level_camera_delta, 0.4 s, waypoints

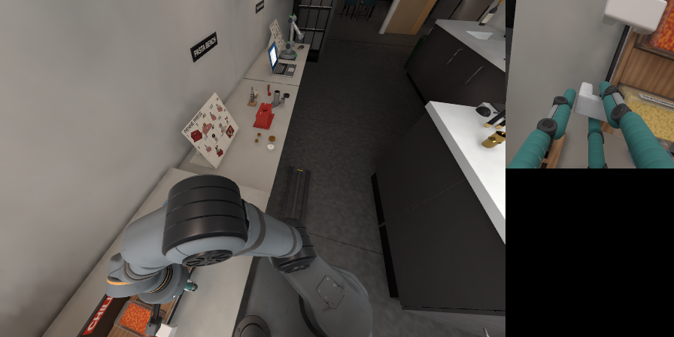R -214 663 39, 3 100 -2, -73 1 -69, 39. Base. Camera 779, 0 79 61, 100 0 0

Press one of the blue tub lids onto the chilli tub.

R500491500500500500507 B500500500
